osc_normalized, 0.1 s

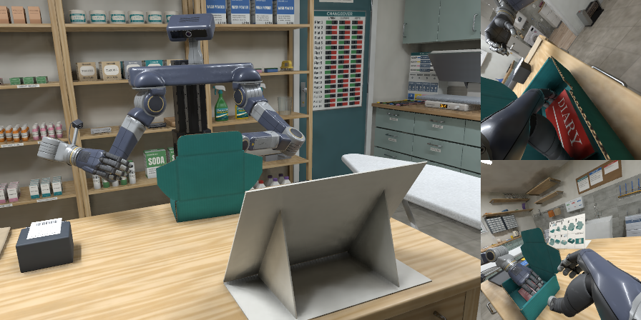R 421 -362 1034, -3 86 -51, 95 19 26, 50, tips 15 14 124, 21 79 126, 4 79 126, -12 80 122, -28 81 110. L 457 -108 873, 23 -4 -97, 10 99 -2, 96, tips 15 22 118, 21 -115 119, 5 -114 121, -12 -111 119, -28 -106 100. Base. Camera 1656 -460 1347, -90 36 -25, 38 93 -3

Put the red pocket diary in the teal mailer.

[0.002, -0.001, -0.001, 0.000, 0.000, 0.000, -0.04, 0.000, 0.000, 0.000, 0.000, 0.000, 0.000, 0.000, 0.000, 0.000, 0.000, 0.000, 0.000, 0.000, 0.000, 0.000, 0.002, -0.001, 0.025, 0.000, 0.000, 0.000, -1.00, 0.001, 0.008, -0.007, 0.001, -0.006, -0.007, 0.000, -0.011, -0.006, -0.001, -0.009, -0.007, 0.000, -0.006, -0.006, 0.000, 0.000, 0.000]
